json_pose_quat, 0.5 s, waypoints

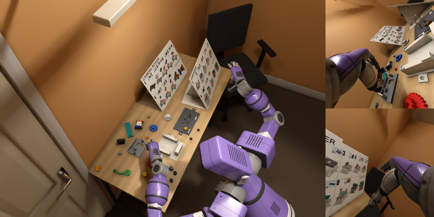R 445 -598 241, 42 -49 -76, 50 -58 64, 96, tips 15 -12 123, 21 106 124, 4 106 125, -13 107 122. L 614 68 96, 63 -15 -76, -46 72 -52, 4, tips 17 -33 107, 18 -59 108, 7 -44 66, -10 -42 59. Base. Camera 126 595 1495, 34 -47 -82, -82 -57 -2
{"right": {"position": [0.445, -0.598, 0.241], "rotation": [0.321, 0.880, 0.330, 0.120], "gripper": 0.096, "thumb": [0.015, -0.012, 0.123], "index": [0.021, 0.106, 0.124], "middle": [0.004, 0.106, 0.125], "ring": [-0.013, 0.107, 0.122]}, "left": {"position": [0.614, 0.068, 0.096], "rotation": [0.286, -0.325, 0.881, -0.190], "gripper": 0.004, "thumb": [0.017, -0.033, 0.107], "index": [0.018, -0.059, 0.108], "middle": [0.007, -0.044, 0.066], "ring": [-0.010, -0.042, 0.059]}, "base": [0.000, 0.000, 0.000]}

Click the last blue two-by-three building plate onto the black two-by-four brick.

{"right": {"position": [0.447, -0.599, 0.240], "rotation": [0.320, 0.880, 0.330, 0.119]}, "left": {"position": [0.616, 0.067, 0.095], "rotation": [0.283, -0.326, 0.883, -0.185], "gripper": 0.000, "thumb": [0.018, -0.035, 0.105], "index": [0.019, -0.056, 0.106]}, "base": [0.092, -0.069, -0.006]}
